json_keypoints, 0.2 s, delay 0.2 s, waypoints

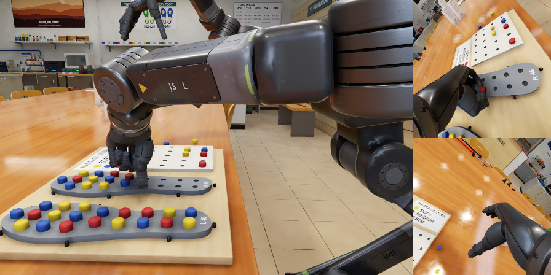R 582 -117 324, 0 0 -100, 100 0 0, 96, tips 15 -12 123, 21 106 124, 4 106 125, -13 107 122, -28 104 102. L 497 262 20, 0 0 -100, -34 94 0, 4, tips 18 -33 106, 18 -59 109, 7 -45 63, -10 -43 56, -22 -42 51. Camera 346 770 230, 6 -97 -22, -100 -6 1
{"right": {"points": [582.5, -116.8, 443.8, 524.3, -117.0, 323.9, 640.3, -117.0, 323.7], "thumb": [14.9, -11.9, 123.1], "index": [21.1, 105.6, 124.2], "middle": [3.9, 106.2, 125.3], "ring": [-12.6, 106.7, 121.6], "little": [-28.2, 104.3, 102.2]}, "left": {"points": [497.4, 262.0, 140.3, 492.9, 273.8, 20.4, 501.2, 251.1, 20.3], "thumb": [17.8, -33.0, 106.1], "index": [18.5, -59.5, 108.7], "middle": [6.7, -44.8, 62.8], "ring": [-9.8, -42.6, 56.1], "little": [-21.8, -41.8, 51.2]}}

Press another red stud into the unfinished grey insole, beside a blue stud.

{"right": {"points": [582.6, -117.6, 442.8, 524.4, -117.8, 322.9, 640.4, -117.7, 322.7]}, "left": {"points": [497.1, 261.6, 132.6, 493.1, 271.4, 12.7, 500.0, 252.6, 12.6], "thumb": [18.2, -39.8, 103.0], "index": [20.0, -51.2, 103.7], "middle": [6.7, -44.8, 62.7], "ring": [-9.9, -42.2, 56.2], "little": [-21.1, -40.9, 52.0]}}
